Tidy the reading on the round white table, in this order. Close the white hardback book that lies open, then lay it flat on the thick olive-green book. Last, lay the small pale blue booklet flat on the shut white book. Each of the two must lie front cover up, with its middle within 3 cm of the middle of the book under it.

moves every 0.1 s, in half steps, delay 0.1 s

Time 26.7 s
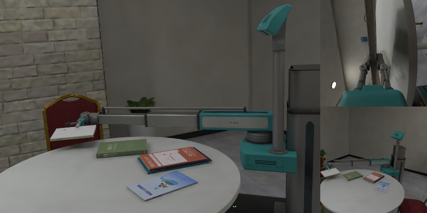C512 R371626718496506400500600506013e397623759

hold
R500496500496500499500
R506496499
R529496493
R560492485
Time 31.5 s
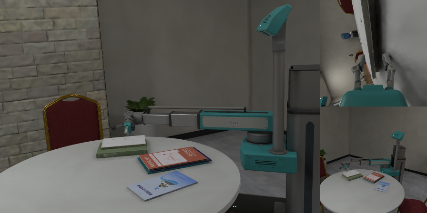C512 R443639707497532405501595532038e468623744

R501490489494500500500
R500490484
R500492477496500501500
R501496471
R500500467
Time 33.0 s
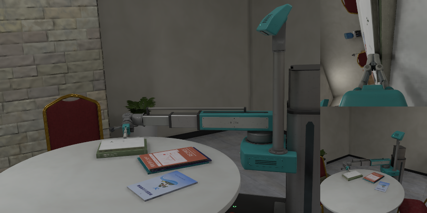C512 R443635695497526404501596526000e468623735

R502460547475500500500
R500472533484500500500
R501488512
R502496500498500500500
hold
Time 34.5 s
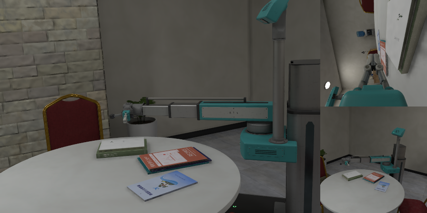C512 R443613702497512401500599512000e468605742

R500458500e500456500
R500474500e500468500
R500490500
hold
hold
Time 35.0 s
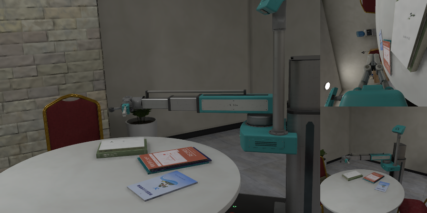C512 R443606702497514401500599514000e468599742

hold
R485502473501504504540
R469506444504510509540
R454510415508516516540
R448512402509520520540
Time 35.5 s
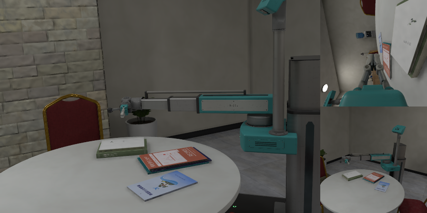C512 R439607695491516402496599516005e466599732

R446514392511520520540
R447514390514522521540
R451514389514522521540
R457516387516522521536
R461520386519524520500
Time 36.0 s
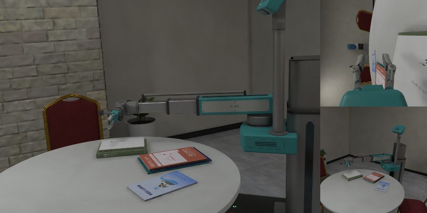C512 R424610666470523407482594529047e463599704

R465522385523524519500
R472524383525524518500
R479526384527524516500
R489526385529522515500
R497526391530522513500
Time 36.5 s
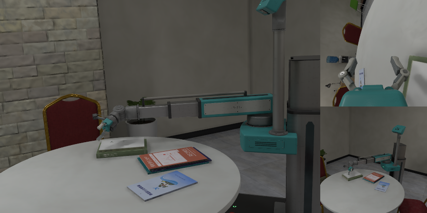C512 R415617635448536423477581554070e466599671

R508524395530522511500
R518524399529520509500
R527524404531518507500
R535524409530518505500
R542522415530518503500
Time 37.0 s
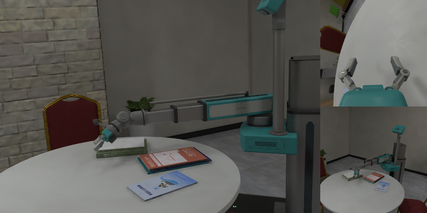C512 R418623610433548443482563575070e474599644

R550522421527516501500
R559522425526514497500
R568522425528514497500
R576522427528514495500
R586522431527514493500
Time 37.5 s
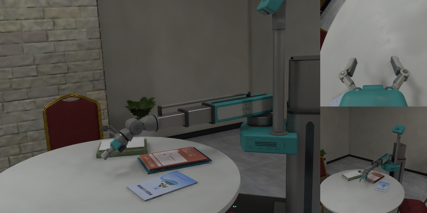C512 R433629586427561470495539592070e493599609

R595522435527514491500
R602520437526512489500
R605520442524510488500
R606518446521510486500
R609518450517510485500
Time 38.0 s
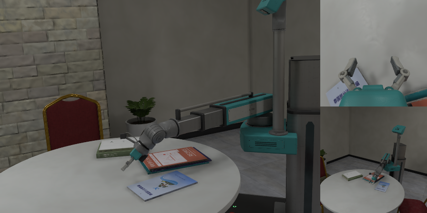C512 R457634570430571492508519598070e510599590

R606516454515508486500
R590514465513506486500
R572512473510504489500
R561510478508504490500
R559510479505504488500
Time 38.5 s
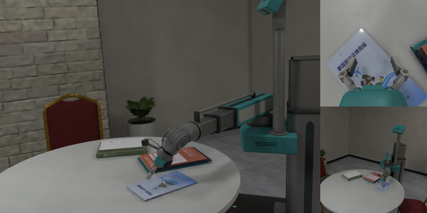C512 R483638558439579507516504599070e531599572

R546514484504502484500
R527520491501500479500
R510524498497500472500
R502526500494500467500
R498524500494500467500
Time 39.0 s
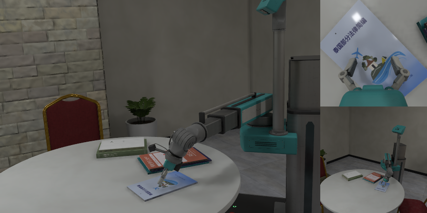C512 R492642555455589508518500598070e529599570

R500518500495500470500
R500510500497500482500
hold
hold
R521504495500498498500
